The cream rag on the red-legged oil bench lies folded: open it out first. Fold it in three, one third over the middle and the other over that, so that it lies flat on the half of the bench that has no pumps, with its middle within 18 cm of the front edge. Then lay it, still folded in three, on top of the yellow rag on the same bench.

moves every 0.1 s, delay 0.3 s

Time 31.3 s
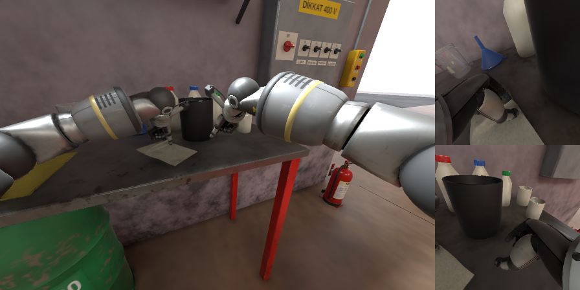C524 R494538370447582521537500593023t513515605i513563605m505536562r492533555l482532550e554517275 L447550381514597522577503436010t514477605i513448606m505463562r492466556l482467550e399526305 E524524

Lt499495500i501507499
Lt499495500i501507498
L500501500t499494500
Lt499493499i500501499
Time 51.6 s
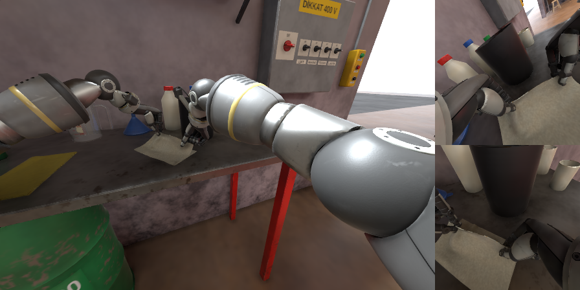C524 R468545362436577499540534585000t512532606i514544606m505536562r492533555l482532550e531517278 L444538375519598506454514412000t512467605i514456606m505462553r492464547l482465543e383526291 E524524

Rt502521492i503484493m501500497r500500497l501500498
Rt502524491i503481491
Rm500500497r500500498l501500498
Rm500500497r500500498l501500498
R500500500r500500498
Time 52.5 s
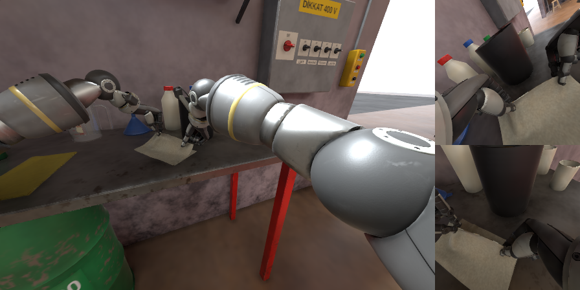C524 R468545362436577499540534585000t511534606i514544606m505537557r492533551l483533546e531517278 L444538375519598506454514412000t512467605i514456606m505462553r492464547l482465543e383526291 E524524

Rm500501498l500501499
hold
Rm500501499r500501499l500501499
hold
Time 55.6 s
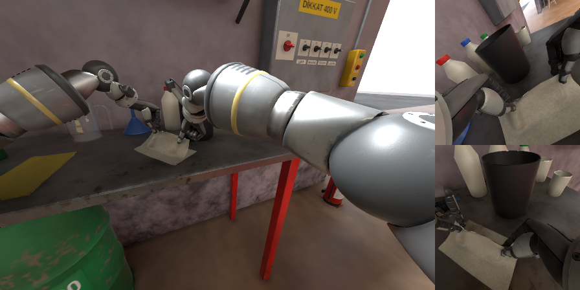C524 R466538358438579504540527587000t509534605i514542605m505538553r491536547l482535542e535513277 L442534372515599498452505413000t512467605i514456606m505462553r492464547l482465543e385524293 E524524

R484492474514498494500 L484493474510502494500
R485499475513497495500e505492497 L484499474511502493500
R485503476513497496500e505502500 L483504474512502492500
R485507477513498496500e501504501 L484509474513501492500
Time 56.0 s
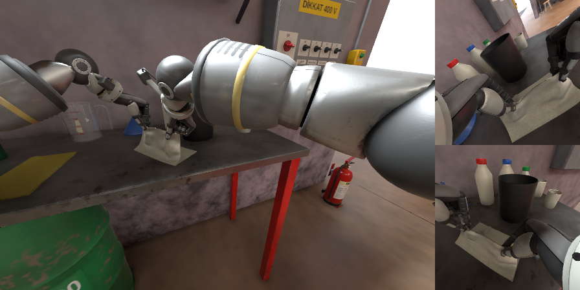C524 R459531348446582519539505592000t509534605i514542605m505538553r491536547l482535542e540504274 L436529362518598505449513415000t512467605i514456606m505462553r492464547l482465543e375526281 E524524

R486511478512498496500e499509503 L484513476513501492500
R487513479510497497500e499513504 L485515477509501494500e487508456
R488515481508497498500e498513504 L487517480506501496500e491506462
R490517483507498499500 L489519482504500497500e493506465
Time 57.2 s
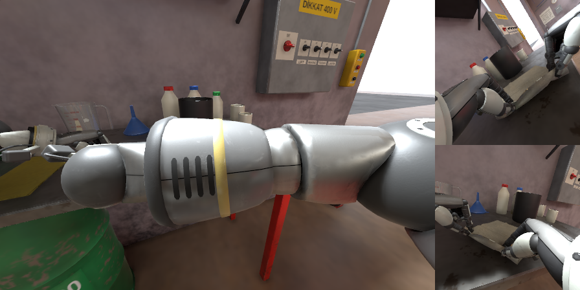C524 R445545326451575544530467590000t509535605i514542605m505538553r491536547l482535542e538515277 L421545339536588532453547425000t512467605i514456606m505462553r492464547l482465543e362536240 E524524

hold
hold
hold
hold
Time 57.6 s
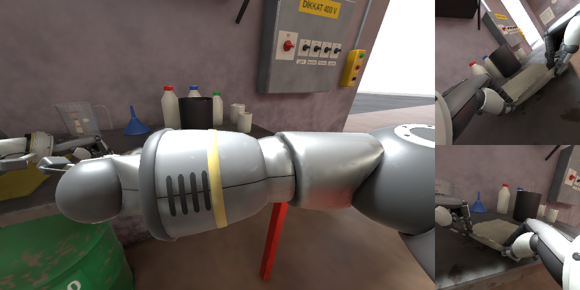C524 R445548326452575545530466589000t509535605i514542605m505538553r491536547l482535542e538516277 L421548338536588532453547425000t512467605i514456606m505462553r492464547l482465543e362537238 E524524

hold
hold
hold
hold
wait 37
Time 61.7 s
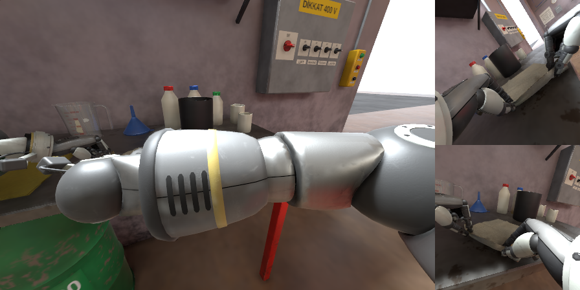C524 R445548326452575545530466589000t509535605i514542605m505538553r491536547l482535542e538516277 L421548338536588532453547425000t512467605i514456606m505462553r492464547l482465543e362537238 E524524

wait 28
Rt505520493i503483492l500500501 Lt502484494i503517493r500500501
Rt505511496i502492496m500499503r500500501l501499502 Lt502491496i502509496m500501503r500501502l501501502
Rt504499499i499504500m500499507r500499504l500499504 Lt501501499i500498499m500502506r500502505l501502504
Rt504493499i498509500m500500507r500497506l501498506 Lt500505499i499493499m500500506r500502507l500501504
Rt504491499i497510500m500500505r500498506 Lt500506500i498492500m500500505l500501503
Ri498508500m500500504 Lm500500504
Rt500497500i499503500m500500502 Li499497500r500500502l500500501
Rr500500501l500500501 Lm500500502l500500501
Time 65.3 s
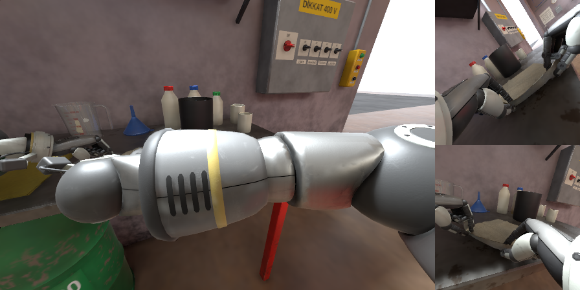C524 R445548326452575545530466589000t512531604i514547605m505537559r491534552l482533547e538516277 L421548338536588532453547425000t513470604i514453605m505463558r492466553l482466547e362537238 E524524

R500500499t500498500i500502500r500500501 Lt500502500i500498500l500500501
L499500499t500503500i500497500l500500501
R499499498t500497500i500503500 L498499498l500500501
R497499495t500496500i500504500 L497498495t500504500i500496500l500500501
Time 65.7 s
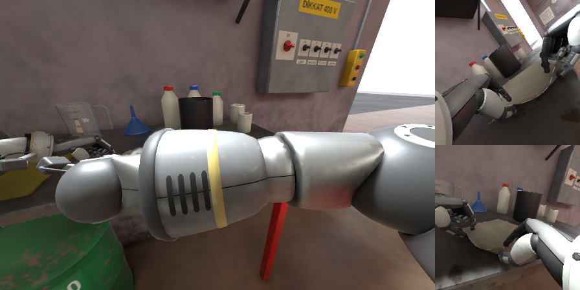C524 R445548326452575545530466589006t513526604i513552605m505537562r491534555l482533550e538516277 L421548338536588532453547425005t513473605i513448605m505464562r492467555l482467548e362537238 E524524

R495498493 L496498493t500502500i500497500
R495497492t500496500i500504500 L495497492t500504500i500495500
R496494493497500500500 L495494494498501502500
R499487496491497501500 L494486499493502506500t500503500
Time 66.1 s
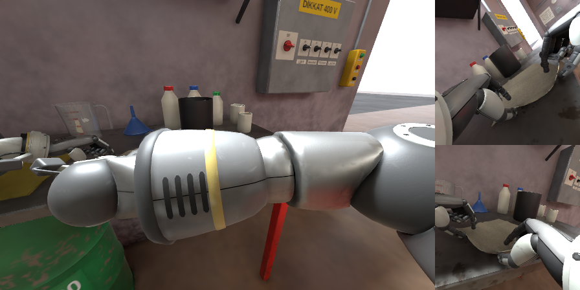C524 R444547324452575545530466589011t513523604i513556605m505537562r491534555l482533550e537516277 L420547337536588532453547425011t513477605i513444605m505463562r492466556l482467549e362538237 E524524

R502482500487496502500 L494482505490503510500
R505485502487497501500 L495485510490504512500
R505491503488498499500 L495491513490505513500e503484534
R506495504489499498500e504485496 L495495516490505513500
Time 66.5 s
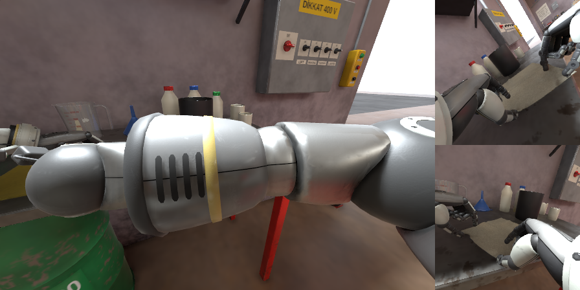C524 R443543321450578538528473592016t512520604i513559605m505537562r491534555l482533550e537515277 L417543335532591526449539424016t512480605i513440605m505463562r492466556l482467550e362537237 E524524

R507497505490499498500e503481495 L496497518491505514500
R507497505490499497500e501489497 L495497518491506514500
R506498504491500498500 L496498515492505512500
R503499502495500499500 L498499509
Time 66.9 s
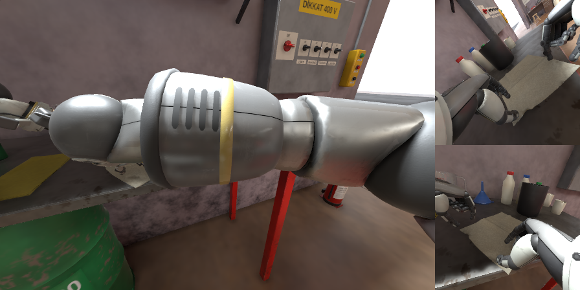C524 R445540322450584522526490596016t512520604i513559605m505537562r491534555l482533550e539511276 L414540341515598510438517424017t512481605i513440605m505463562r492466556l482467550e363531251 E524524

hold
hold
hold
hold
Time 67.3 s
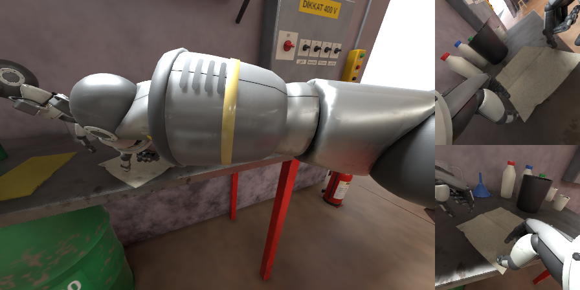C524 R447539323452587514525499597016t512520604i513559605m505537562r491534555l482533550e540508275 L412539345502600501432502426017t512481605i513440605m505463562r492466556l482467550e367529265 E524524

hold
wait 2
R496513503501506500500t500501500i499499500 L504513498t500498500i499502500
R493525505502512499500t500504500i500496500 L507525496501500500500t501496500i500502500
R493526504502510499500t500501500i499500500 L506527497t501491498i501507499m500500498r500500498l500500499
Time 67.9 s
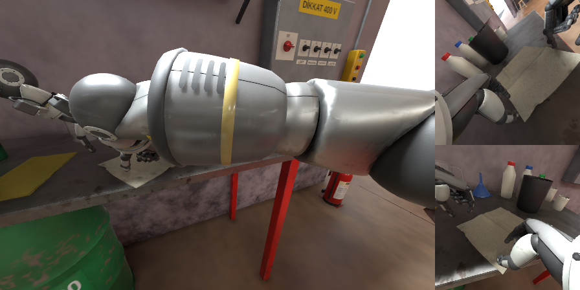C524 R447540323452587514525499597016t512520604i513559605m505537562r491534555l482533550e540508275 L413539345502600501432502426017t512481605i513440605m505463562r492466556l482467550e367529264 E524524

R497519502t500503500i500497500 L503520498t500499500i500501500m499500500r499500500l500500501
R501511501500501500500t500499500i500501500 L502510499t500502500m500500501l500500501
R500504500 Lm500500501r500500501
Ri500501500
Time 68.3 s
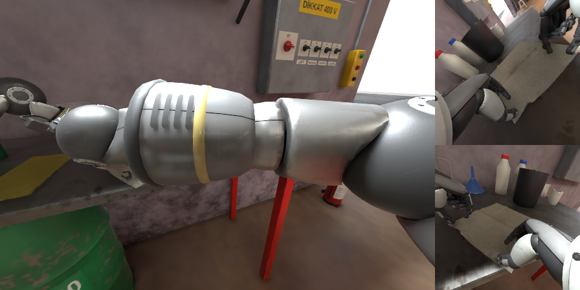C524 R445549325455587521536496593013t513522604i512558605m505537562r491534555l482533550e534512276 L415549344502600502433503426009t513475604i513445605m505464561r492467555l482467549e365530260 E524524

L500500500
hold
L500501500
Rt500499501
R500501500 L500501500
L500501500
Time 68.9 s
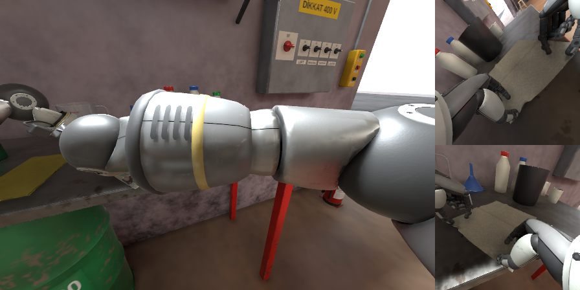C524 R445550325455587521536496593013t513521604i513558605m505537562r491534555l482533550e534512277 L415550344502600502432503426013t513479604i513442605m505464562r492467555l482467550e365530260 E524524

hold
L500501500
Rt499499500
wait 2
R499501501t499498500
Lt500501501
hold
Rt499499500
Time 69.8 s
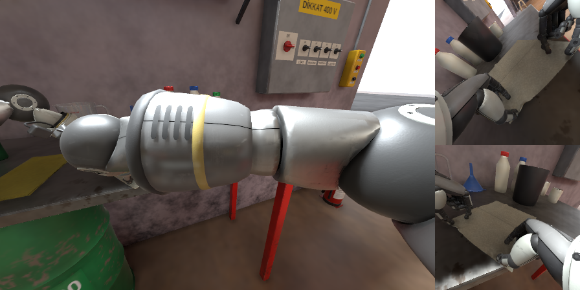C524 R445550325455587521536496593013t513522605i513558605m505537562r491534555l482533550e534512277 L415550344502600502432503426013t513478604i513442605m505464562r492467555l482467550e365530260 E524524

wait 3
Lt500502500
hold
hold
Rt499502500i500497500 Lt500498500i500502500
R500501502t500505499i500496499 L500501502t500495499i500503499l501500499
R501501503t500510498i501491498m500500498r500500498l500500498 L501501503t500498500i500501500l501500500
R502501503t501515496i502487496m500500497l501500498 L502501503t500497500i500503500
R501500503t500510498i501491498r500500497 L503501502t500497501
R501500503t501509497i501492497m500500497l501500498 L502501502t500496500i500504500
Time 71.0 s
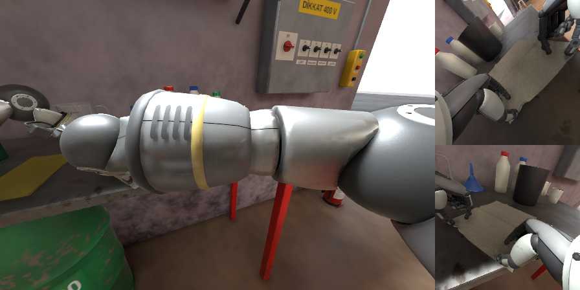C524 R445550325455587521536496593011t513522604i513556605m505537562r491534555l482533550e534512277 L415550344502600502432503426011t513477604i513444605m505464562r492467555l482467550e365530261 E524524

R501500503t500504499i500497499r500500498 L502501502t500495500i500504500
R501500503t499493503i499507503m500500504r500500503l500500502 L502501503
R500500503t499496503i499505503 L502500503t500495500i500504500
R500500503t499498502i499503502 L502500502t500495500i500504500
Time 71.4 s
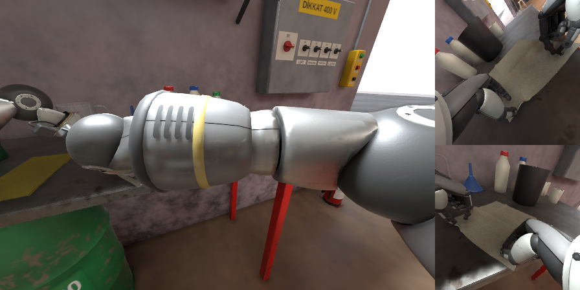C524 R445550327455587521536496593000t513535602i514545602m506537559r492534553l483533548e534512277 L416550345502600502433503426006t512474605i513447605m505464562r492467556l483467550e366530262 E524524

R501500502t500503501i500498501l500500501 Lt500495500i500504500
Rt500504500i500497500 L501501501t500495500i500504500
Rt500505500i501496500 Lt500495500i500505500
Rt500505500i501495500 Lt500494500i501505500
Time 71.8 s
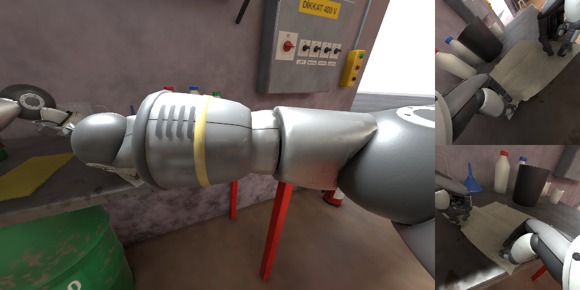C524 R445550328455587521536496593000t513531604i513550605m506537562r492534555l482533550e534513277 L417550346502600502432503426000t512468605i513451605m505464562r492467556l483467550e366530263 E524524

Rt500504500 Lt500495499i501506499
Rt500505499i501495499 Li501507498
Rt500505499i501494498 Lt501492498
Ri501494498 Lt502485495i502512495m500500498r500500498l500500498
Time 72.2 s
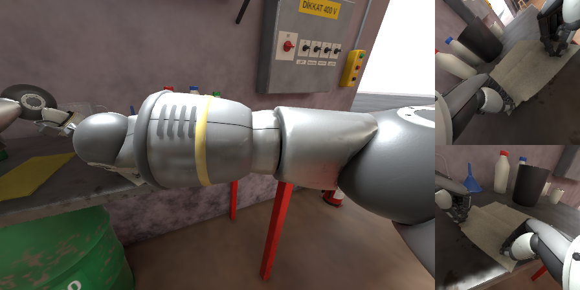C524 R446550328455587521536496593000t513535605i514546606m506537563r492534555l482533550e534513277 L417550346502600502432503426000t512464605i514455606m505464562r492467556l483467550e366530263 E524524

Lt503479492i503518492m500500497
Ri500495499 Lt503478492i503518492r500500497l500500498
Li503518492m500500497l500500498
Ri500494498 Lr500500498
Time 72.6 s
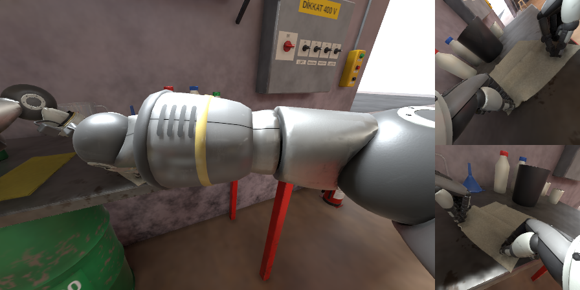C524 R446550328455587521536496593000t513536605i514545606m506537563r492534555l482533550e534513277 L417550346502600502432503426000t512463605i514456606m505463562r492467555l483467550e366530263 E524524

Rt500504499i501496499 Lm500500497r500500498l501500498
Rt500509497i501491497m500500499r500500499l500500499 Lr500500498
Rt501515494i503485494m500500497r500500497l500500498 Lm500500497r500500498l500500498
Rt502519492i504481492l501500498 Lr500500498l500500498
Rm500500497l501501498 Lr500500498
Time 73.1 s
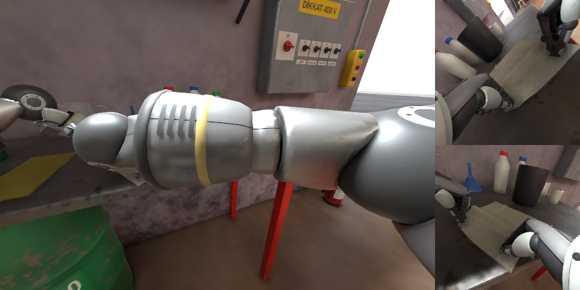C524 R446550328455587521536496593000t513536605i514545606m506537563r492534555l482533550e534513277 L417550346502600502432503426000t509461604i515458605m505461559r492467551l483467546e366530263 E524524

Rm500500497r500500498l501501498 Lm500500498r500499498l500499498
Rr500500498
Rm500500497r500500498l500500498 Lm500500498
Rr500500498l500500498 Lr499499499l500499499
Rm500500498r500500498
Rm500500498r500500498l500500498
Rm500500498r500501498l500501498 Lr500499500
Rm500500498
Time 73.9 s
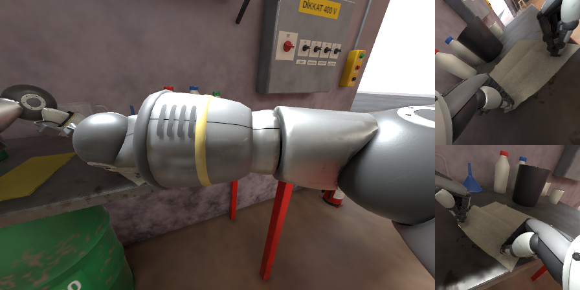C524 R446550328455587521536496593000t513537605i514544606m506537556r492534550l482534545e534513277 L417550346502600502432503426000t508461604i515458605m505460557r491465547l482465543e366530263 E524524

Rm500501498 Lr500499500
Rr500501499
hold
hold
Rr499501499
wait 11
R500494499t501516494i503483493m500500501r500500501 L500494499t506483494i502515493
R499487498501500500500t500504497i501495497m500499503r500500502l500500502 L500489498500499500500t505495498i500505497m500501500r500500501l500500501
R498484494503500500500t500486500i499512500m500498506r501498507l500499503 L500489495500498500500t504513501i498488501m500503503r500501506l501502505
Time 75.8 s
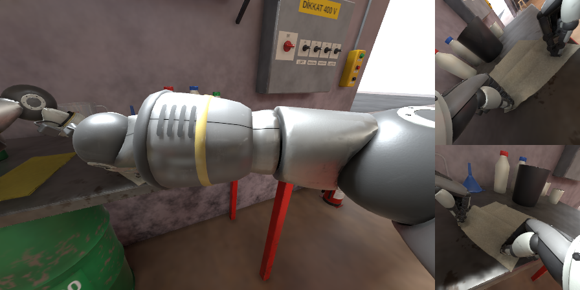C524 R446550328455587521536496593000t513537605i514544606m506538552r491536547l482535543e534513277 L417550346502600502432503426000t508461604i515458605m505460557r492464547l482465542e366530263 E524524

R497486491505499500500t501483500i498520500m500498507r500499504l501498506 L500493492500496500500t504518501i498482500m500502503r500502507l501502507
R496487489506498499500t501480500m500500506l500499503 L500495491500496500500t503518500m500501503
R496487489506498499500t500487500m500500504r500500502 L500495490500496500500t501512499r500501503
R496487488506498500500l500500502 L500495490500495500500m500500501r500500502
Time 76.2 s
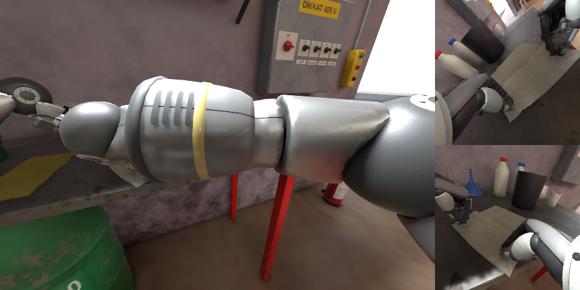C524 R445545326455586523536494593000t512531605i514548605m506537557r492535551l482534545e534510276 L417547345502600503434503425000t511466605i514452606m505462559r492465551l482466545e366530263 E524524

R497488490506499500500l500500501 L500495491500495500500
R498493494r500500502l501500501 L501497495m500501501
Rl501500501 Lt500501500
hold
